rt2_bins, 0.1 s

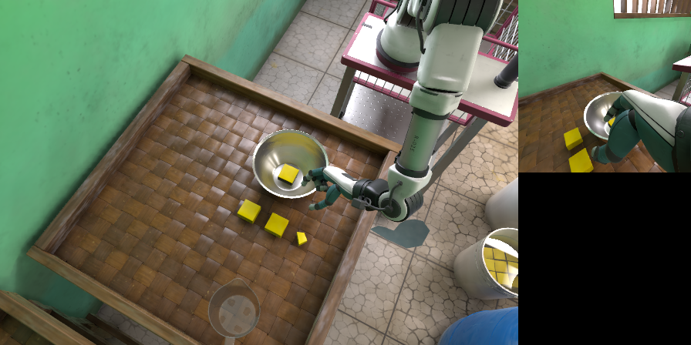R 832 -157 855, 43 -48 -77, -74 -68 0, 33, tips 15 14 124, 15 80 125, 6 44 74, -10 40 66. Camera 1199 -109 1725, -38 -20 -91, -47 88 0

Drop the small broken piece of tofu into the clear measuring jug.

0 133 130 121 128 128 126 166 128 128 128 128 128 128 128 128 128 128 128 128
